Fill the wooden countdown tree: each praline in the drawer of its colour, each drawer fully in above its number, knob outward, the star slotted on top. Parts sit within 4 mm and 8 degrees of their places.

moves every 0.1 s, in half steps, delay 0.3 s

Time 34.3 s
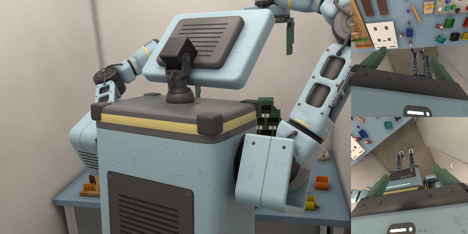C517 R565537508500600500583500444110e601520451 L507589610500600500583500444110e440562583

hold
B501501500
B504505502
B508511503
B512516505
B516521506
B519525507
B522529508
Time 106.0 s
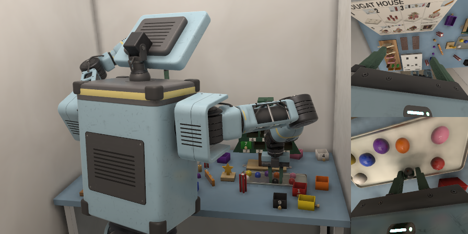C517 R596688611500600500596500471030e600591546 L475589691500600500583500444110e408562665

hold
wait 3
R500484500e501484499
R500466500
R501452501
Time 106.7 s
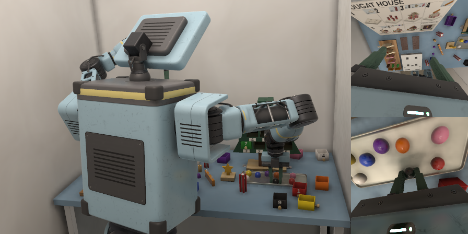C517 R596688611500600500596500471026e600591546 L475589691500600500583500444110e408562665

R501450499500502500500
R500458492500510500500
R498472482499520501500
R494484475499528501500
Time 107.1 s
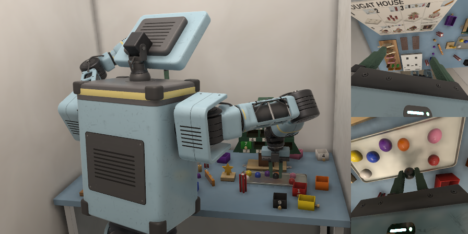C517 R596679611500600501596500470026e601585544 L475589691500600500583500444110e408562665

R493492469500532500500
R492496468500534500500
R492500465500534500500e509508464
R493500466500534500500
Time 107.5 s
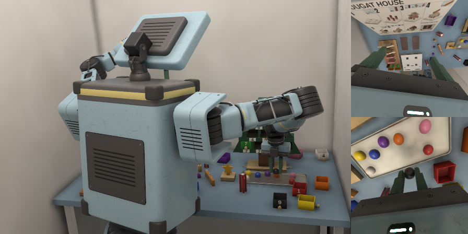C517 R595675606500600500588500453026e602583538 L475589691500600500583500444110e408562665

R496500466499536501500
R496500466499536501500
R496500466500534500500
R496500466500534500500
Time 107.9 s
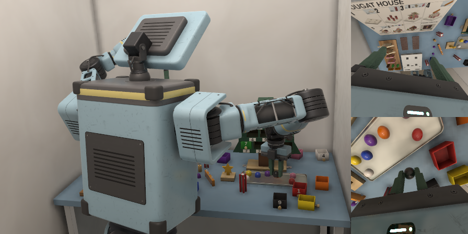C517 R594674599500600500573500431026e604583531 L475589691500600500583500444110e408562664

R495502465500534500500
R495502465500534500500
R496500466500536500500
R496498466500536500500e503514459
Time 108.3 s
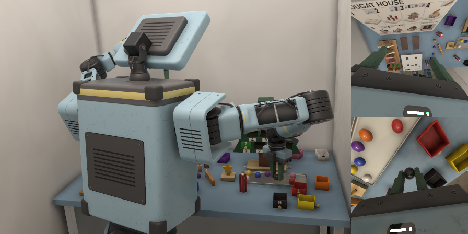C517 R593675591500600500553500415026e605583524 L475589691500600500583500444110e408562664

R495500465500534500500
R495500465499534501500
R496498466500534500500
R496498469500536500500
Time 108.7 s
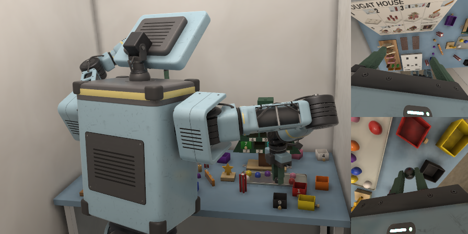C517 R591675584500600500528500404026e606586515 L475589691500600500583500444110e408562665

R493500469500536500500
R495500470500534500500
R496502472500532500500
R495502473499528501500
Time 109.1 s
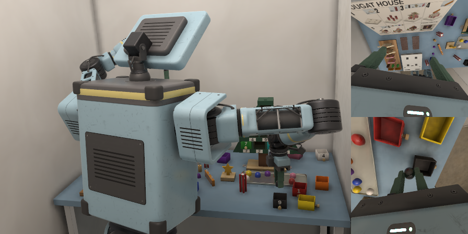C517 R590674577500600500502500400026e605586508 L475589691500600500583500444110e408562664

R496502475499524501500
R497504477500520500500
R498508482500518500500
R498516490500512500500
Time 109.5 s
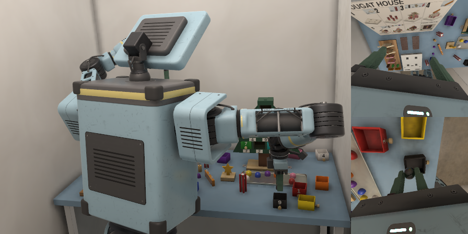C517 R590675571499600500480500402026e605587502 L475589691500600500583500444110e408562664

R500522494
R501516499
R500506500
hold
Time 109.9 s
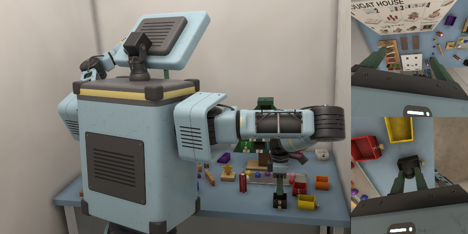C517 R589678568500600500472500404026e604589500 L475589691500600500583500444110e408562664

hold
R500508500
R499516501
R499520501
R499522501
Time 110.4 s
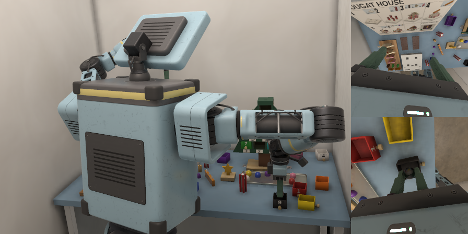C517 R589679568500600500472500404026e604589501 L475589691500600500583500444110e408562664

R499522501
R499520501
R500518500
R500514497
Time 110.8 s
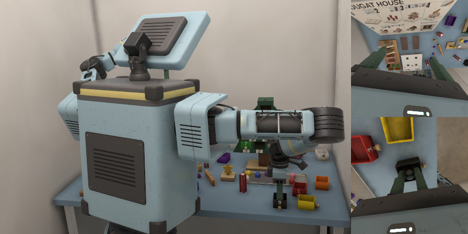C517 R589683568500600500472500404026e605591503 L475589691500600500583500444110e408562664

R499508499
hold
hold
hold
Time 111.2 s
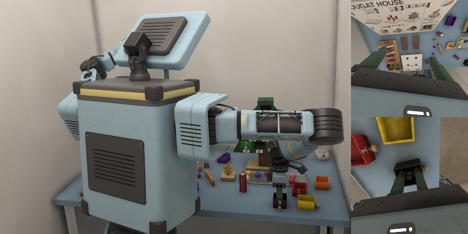C517 R589687568500600500472500404026e605592504 L475589691500600500583500444110e408562664

R500500500500500500504
hold
hold
hold
hold
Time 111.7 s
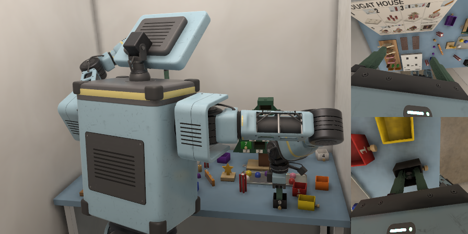C517 R589687568500600500472500404030e605592504 L475589691500600500583500444110e408562664

hold
R500486500
R500470500
R500462500
R500464500
R503466500500498500500
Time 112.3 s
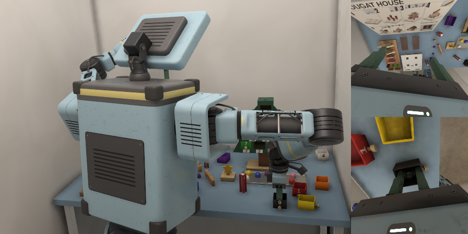C517 R589685568500600500472500404030e605591503 L475589691500600500583500444110e408562664

R503470500500494497500
R500482497498488496500
R500494497498482496500
R500500497500478494500
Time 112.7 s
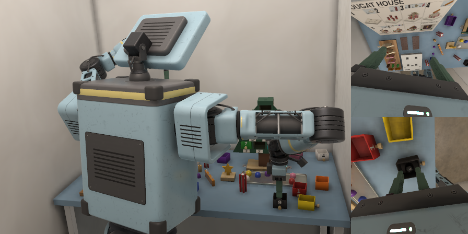C517 R589677568500600500473500404030e604589500 L475589691500600500583500444110e408562664

R498500496498472493532
R498500493498470490500
R500500494500468492500
R498502493500466492500
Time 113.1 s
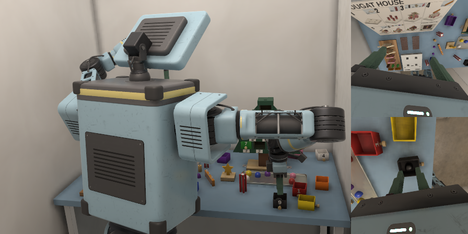C517 R589676568504600500487501401030e604589499 L475589691500600500583500444110e408562664

R500502494501466490500
R500500494501466490500
R500500494503466491500
R498500496504466490500
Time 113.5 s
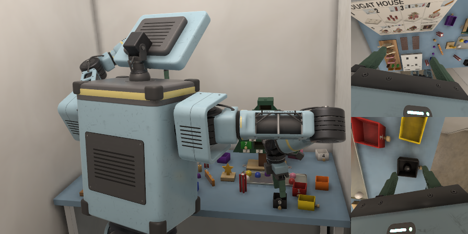C517 R589676566511599501512500401062e604589498 L475589691500600500583500444110e408562664

R497500494504466490500
R497500494503466491500
R497502494504466493500
R498502496505466491500
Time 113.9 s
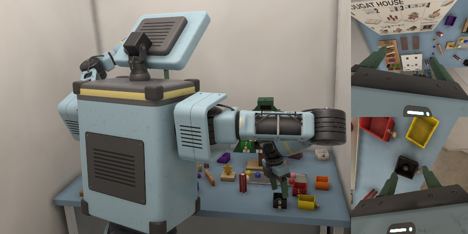C517 R588676565517598507537500407062e603590495 L475589691500600500583500444110e408562664

R500502494505468491500
R498500493505466494500
R497500494505466494500
R498500496507466493500
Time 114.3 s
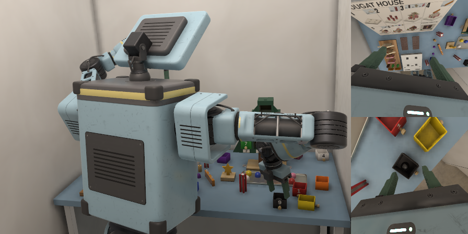C517 R588676564521597515559500419062e602590490 L475589691500600500583500444110e408562664

R498500496508466494500
R500500494510466495500
R500500494508468494500
R500500494507468496500
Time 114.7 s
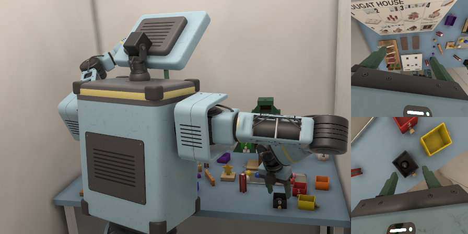C517 R587676563520595525578500437062e599591482 L475589691500600500583500444110e408562664

R498500496508470497500
R498500496508474497500
R500502497506478497500
R500512500504484498500
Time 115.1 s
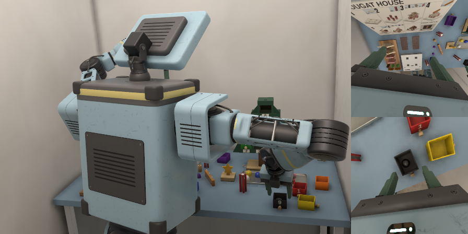C517 R587676562516592535591500458062e595591474 L475589691500600500583500444110e408562664

R500526503503492500500
R502536504500496500500
R503538506
R503532506
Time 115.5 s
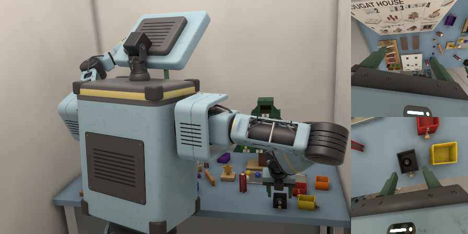C517 R587678561512591541596500472062e594592473 L475589691500600500583500444110e408562664

R503522506
R500512503
hold
R500500500
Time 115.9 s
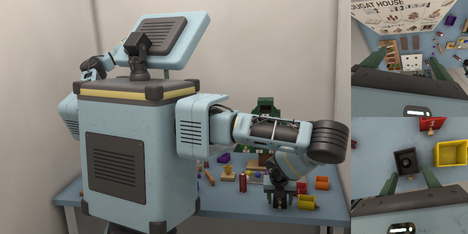C517 R588685563512591541596500473062e597593478 L475589691500600500583500444110e408562664

hold
R500500500500500500495 L500498500
hold
R500500500500500500495
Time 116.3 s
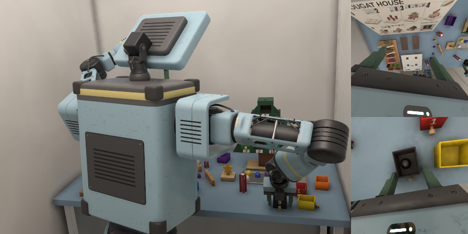C517 R588686563512591541596500473062e597593479 L475589691500600500583500444110e408562664

hold
R500500500500500500495
hold
R500500500500500500495
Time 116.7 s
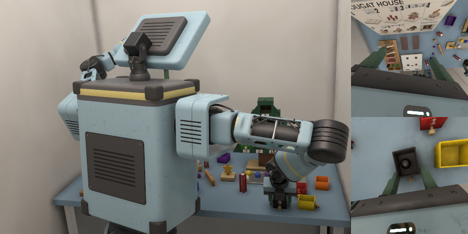C517 R588686563512591541596500473052e597593479 L475589691500600500583500444110e408561664

hold
R500500500500500500495
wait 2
R501486501
R503470506
R502458510
R500452514
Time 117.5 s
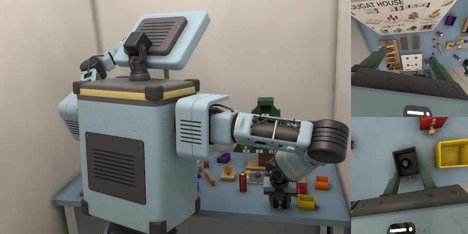C517 R588685563512591541596500473049e597593478 L475589691500600500583500444110e408561664

R502450527
R503450541 L500500500
R500454558
R499460571
